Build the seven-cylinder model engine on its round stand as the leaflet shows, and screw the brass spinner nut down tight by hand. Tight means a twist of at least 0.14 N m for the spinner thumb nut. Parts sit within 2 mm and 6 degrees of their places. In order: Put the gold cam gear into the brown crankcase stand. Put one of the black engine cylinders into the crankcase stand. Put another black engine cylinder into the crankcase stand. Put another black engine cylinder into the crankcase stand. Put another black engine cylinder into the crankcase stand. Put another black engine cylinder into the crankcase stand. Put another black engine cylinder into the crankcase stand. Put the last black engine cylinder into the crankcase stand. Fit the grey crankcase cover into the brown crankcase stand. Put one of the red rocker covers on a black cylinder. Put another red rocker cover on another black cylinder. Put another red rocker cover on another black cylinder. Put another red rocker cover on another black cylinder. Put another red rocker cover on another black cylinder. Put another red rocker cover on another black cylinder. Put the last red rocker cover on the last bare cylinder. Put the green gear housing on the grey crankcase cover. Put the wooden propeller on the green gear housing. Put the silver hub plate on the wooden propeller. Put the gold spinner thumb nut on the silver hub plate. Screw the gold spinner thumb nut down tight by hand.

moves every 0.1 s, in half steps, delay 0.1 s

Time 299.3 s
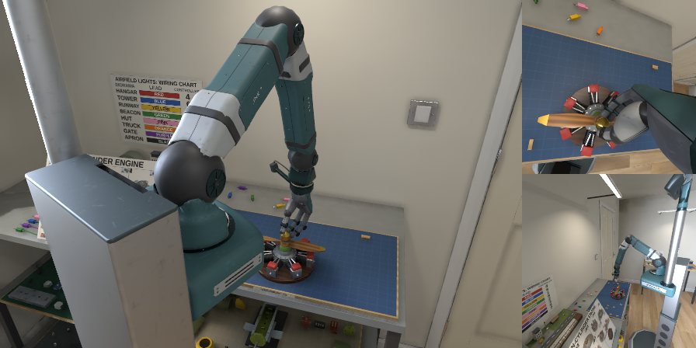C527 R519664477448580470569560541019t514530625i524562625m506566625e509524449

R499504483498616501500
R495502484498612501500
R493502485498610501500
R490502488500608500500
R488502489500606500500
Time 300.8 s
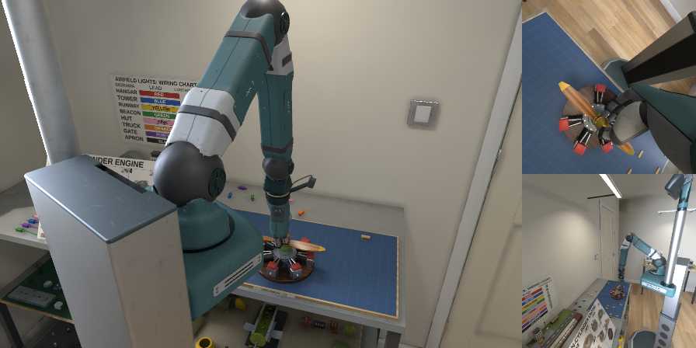C527 R517664474515580558480560423019t515530624i524562625m507566625e502519449

R501502502
Rt501507498i499497499m500495498
R501500502t500502500i500499500m500498500
R501500502500496500500t500499500i500501500m500501500
R504498502500480500500t500497500i500504500m500504500
R506500501500460500500t500495500i500505500m500506500
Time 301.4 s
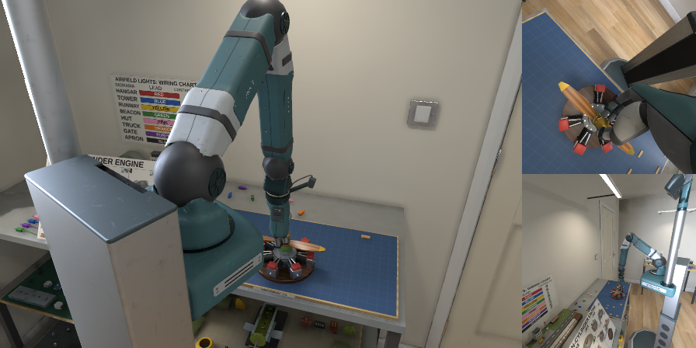C527 R517664474515580558480560422020t515529624i524563625m507566625e502519449

R510500500500434500500t500493500i500508500
R511500501500414500500t500495500i500507500
R513500503500402500500i500504500
R512500505500400500500i500501500
R512500508500398500500i500499500
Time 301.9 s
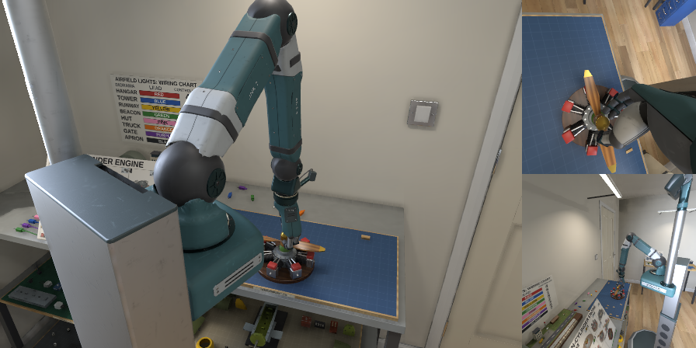C527 R518664475479580556527560425035t515522624i524572625m507572626e506519447

R510500510500396500500
R509500511502392499500
R505500512500392500500
R503500513500390500500
R500498516500386500500
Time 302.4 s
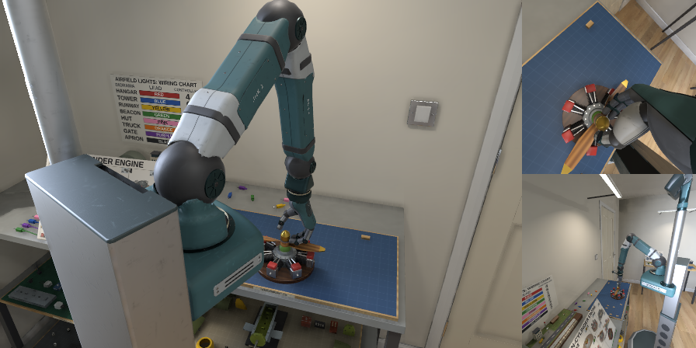C527 R519664476444580523574560470035t515522624i524571625m507572626e510521446

R497498515500384500500
R494500515500384500500
R492500512500382500500
R489500512500380500500
R486500509500378500500
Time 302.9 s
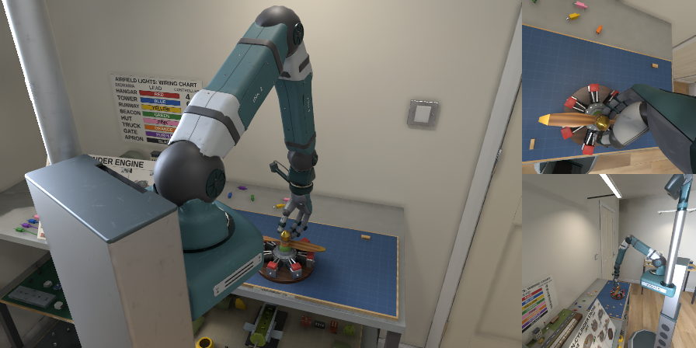C527 R518664477455580460559561553035t515522624i524571625m507572626e509524449

R484500505500376500500
R484500500500378500500
R485500497500378500500
R485500494500380500500
R486498493500380500500
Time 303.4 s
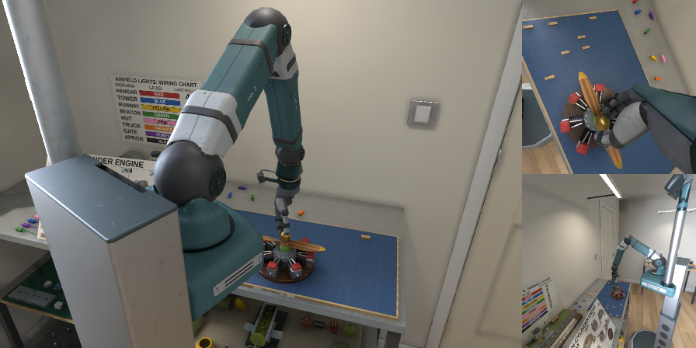C527 R517664478514580441481560577035t515522624i524571625m507572626e503525453

R490498490500382500500
R491500486500382500500
R495500484500384500500
R497500484500386500500
R499500486500390500500
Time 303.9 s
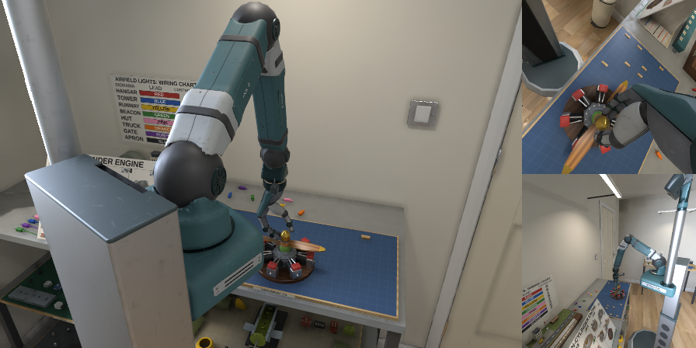C527 R516664477556580478426560530035t515522624i524571625m507572626e497522453

R503500487500392500500
R505500488498392501500
R508498488498398501500
R507498489500418500500
R506500495500442500500
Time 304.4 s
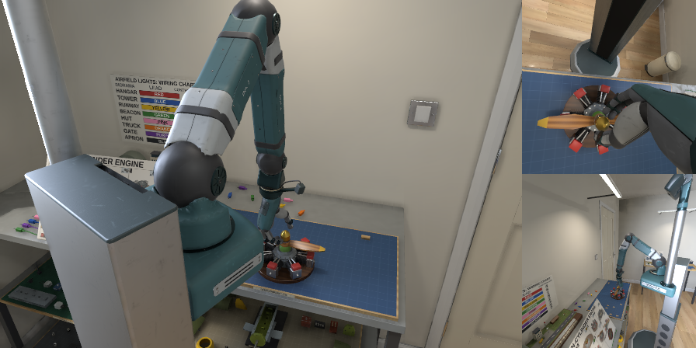C527 R516664475547580537437560450035t515522624i524571625m507572626e498520451

R503500497500468500500
R500500500
hold
hold
R500502500t500506500i500494500m500493500
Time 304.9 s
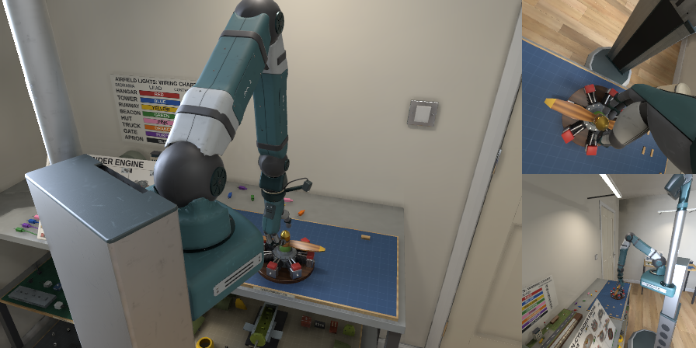C527 R516664475535580549453560435035t515522624i524571625m507572626e499519450

Rt500512500i500488500m500487500
R500504500t500512500i500488500
R501504502500504500500t500501500i500500499m500499499
R501504504500518500500t500503498i499502499m499499497
R499502508500540500500t501505498i499502499
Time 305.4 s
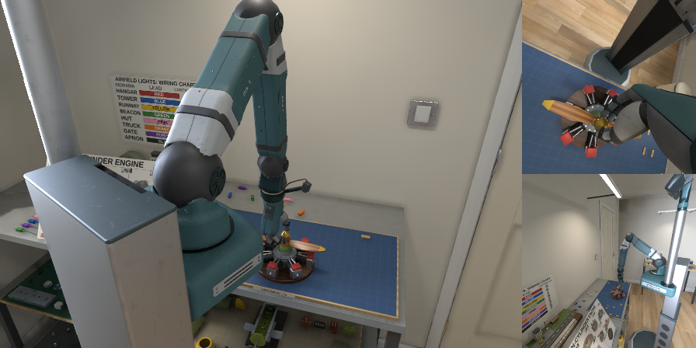C527 R516664474536580547452560436022t515528625i524564625m507566626e499520451

R495502509500568500500t501510497i499495499m500493498
R493500511502590499500i499493499
R495502512502602499500t502509498
R499502514500608500500i500496499
R503502516500610500500i500497499
